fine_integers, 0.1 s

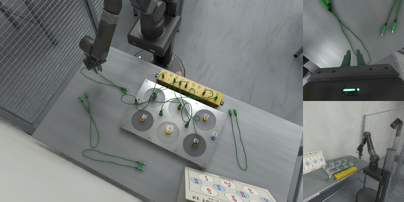R 469 -144 87, 4 -1 -100, 86 -50 4, 17. Base. Camera 909 418 1195, -34 -17 -93, -44 90 0
46938,-14398,8691,26938,15515,471,1737,0,0,0

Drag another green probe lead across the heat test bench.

46801,-12174,8387,25544,17858,402,1737,-9,3,-3
